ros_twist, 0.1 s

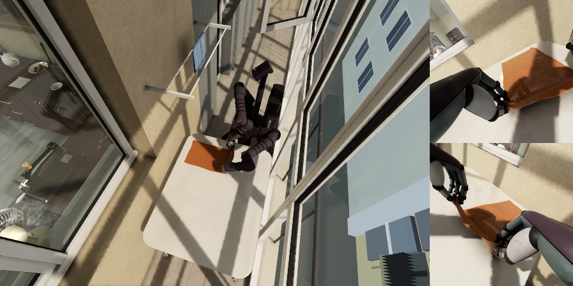R 83 416 817, -5 27 -96, 88 47 9, 0, tips 14 39 139, 22 46 143, 4 47 141, -13 42 136, -27 44 121. L 74 614 817, 24 -12 -96, -96 -14 -22, 0, tips 15 -36 140, 23 -46 142, 4 -45 140, -13 -42 136, -27 -44 121. Camera -69 1380 2304, 17 -54 -83, -95 -30 0

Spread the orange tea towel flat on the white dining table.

right_twist: {linear: {x: -0.109, y: 0.003, z: -0.080}, angular: {x: -0.22, y: 0.14, z: -0.19}}
right_gripper: {position: 0.000}
right_thumb: {thumb_x: 0.000, thumb_y: 0.000, thumb_z: 0.000}
right_index: {index_x: 0.000, index_y: 0.000, index_z: 0.000}
right_middle: {middle_x: 0.000, middle_y: 0.000, middle_z: 0.000}
right_ring: {ring_x: 0.000, ring_y: 0.000, ring_z: 0.000}
right_little: {little_x: 0.000, little_y: 0.000, little_z: 0.000}
left_twist: {linear: {x: -0.101, y: -0.010, z: -0.089}, angular: {x: -0.06, y: 0.17, z: -0.02}}
left_gripper: {position: 0.000}
left_thumb: {thumb_x: 0.000, thumb_y: 0.000, thumb_z: 0.000}
left_index: {index_x: 0.000, index_y: 0.000, index_z: 0.000}
left_middle: {middle_x: 0.000, middle_y: 0.000, middle_z: 0.000}
left_ring: {ring_x: 0.000, ring_y: 0.000, ring_z: 0.000}
left_little: {little_x: 0.000, little_y: 0.000, little_z: 0.000}
